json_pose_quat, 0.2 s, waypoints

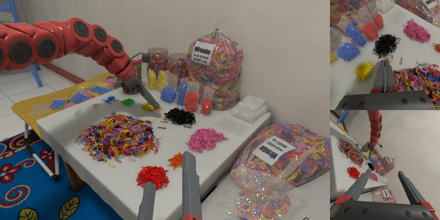R 507 -191 181, 77 63 7, 37 -53 76, 80. L 806 139 56, 44 -38 -81, -65 -76 0, 2. Camera 326 -356 440, 63 59 -51, 68 -73 -1
{"right": {"position": [0.507, -0.191, 0.181], "rotation": [0.067, 0.487, 0.479, 0.727], "gripper": 0.080}, "left": {"position": [0.806, 0.139, 0.056], "rotation": [0.106, 0.892, -0.333, 0.286], "gripper": 0.002}}

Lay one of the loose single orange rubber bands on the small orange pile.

{"right": {"rotation": [0.066, 0.489, 0.479, 0.726]}, "left": {"position": [0.797, 0.123, 0.062], "rotation": [0.106, 0.892, -0.333, 0.288], "gripper": 0.004}}
